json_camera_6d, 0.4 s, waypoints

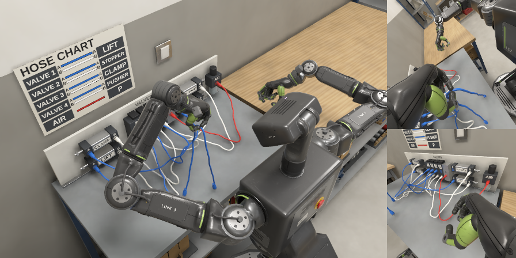R 311 -101 1468, -34 93 12, -84 -36 41, 15, tips 17 26 107, 17 68 108, 6 44 74, -10 41 66, -22 39 60. L 22 -3 1154, 7 74 67, -70 51 -49, 0, tips 18 -36 107, 19 -52 108, 7 -43 67, -10 -41 60, -21 -40 55. Base. Camera 1147, -4 -71 -70
{"right": {"position": [0.311, -0.101, 1.468], "rotation": [-0.427, -0.035, -0.904, -0.838, -0.361, 0.410], "gripper": 0.015, "thumb": [0.017, 0.026, 0.107], "index": [0.017, 0.068, 0.108], "middle": [0.006, 0.044, 0.074], "ring": [-0.010, 0.041, 0.066], "little": [-0.022, 0.039, 0.060]}, "left": {"position": [0.022, -0.003, 1.154], "rotation": [0.706, 0.436, -0.558, -0.704, 0.513, -0.491], "gripper": 0.000, "thumb": [0.018, -0.036, 0.107], "index": [0.019, -0.052, 0.108], "middle": [0.007, -0.043, 0.067], "ring": [-0.010, -0.041, 0.060], "little": [-0.021, -0.040, 0.055]}, "base": [0.000, 0.000, 0.000]}

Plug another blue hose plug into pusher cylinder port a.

{"right": {"position": [0.311, -0.101, 1.468], "rotation": [-0.427, -0.035, -0.904, -0.838, -0.361, 0.410], "gripper": 0.015, "thumb": [0.017, 0.026, 0.107], "index": [0.016, 0.068, 0.108], "middle": [0.006, 0.044, 0.074], "ring": [-0.010, 0.040, 0.066], "little": [-0.021, 0.039, 0.060]}, "left": {"position": [0.066, -0.013, 1.203], "rotation": [0.698, 0.440, -0.565, -0.712, 0.512, -0.481], "gripper": 0.000, "thumb": [0.018, -0.039, 0.105], "index": [0.020, -0.049, 0.107], "middle": [0.006, -0.043, 0.067], "ring": [-0.010, -0.041, 0.060], "little": [-0.021, -0.040, 0.055]}, "base": [0.000, 0.000, 0.000]}
